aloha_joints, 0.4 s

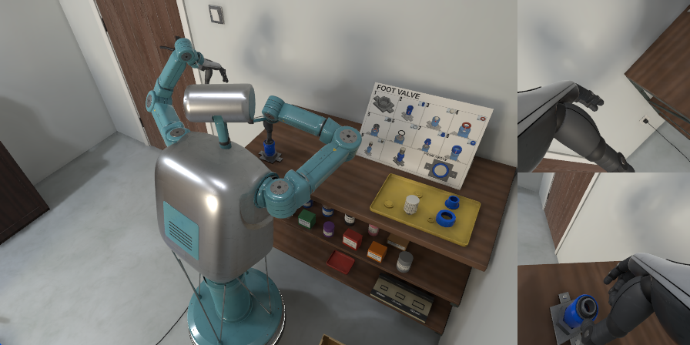R joints 110 12 -73 116 -110 83 -118, 432 80 123, -3 5 -100, 73 68 2, 47, tips 18 8 119, 16 92 122, 5 49 99. L joints 105 70 -31 116 89 -115 39, 440 368 261, 0 0 -100, -100 0 0, 96, tips 15 12 123, 21 -106 124, 4 -106 125. Torso joints 155. Base. Camera -436 -739 999, 51 54 -67, 66 -75 -10
[1.833, 1.228, -0.543, 2.023, 1.546, -2.011, 0.679, 1.00, 0.015, 0.012, 0.123, 0.021, -0.106, 0.124, 0.004, -0.106, 0.125, 1.924, 0.216, -1.272, 2.027, -1.921, 1.450, -2.067, 0.49, 0.018, 0.008, 0.119, 0.016, 0.092, 0.122, 0.005, 0.049, 0.099, 0.155, 0.000, 0.000, 0.000]

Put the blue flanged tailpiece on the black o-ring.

[1.833, 1.228, -0.543, 2.023, 1.545, -2.011, 0.679, 1.00, 0.015, 0.012, 0.123, 0.021, -0.106, 0.124, 0.004, -0.106, 0.125, 1.924, 0.216, -1.272, 2.026, -1.921, 1.450, -2.067, 1.00, 0.016, -0.012, 0.123, 0.024, 0.106, 0.125, 0.007, 0.106, 0.125, 0.155, 0.000, 0.000, 0.000]
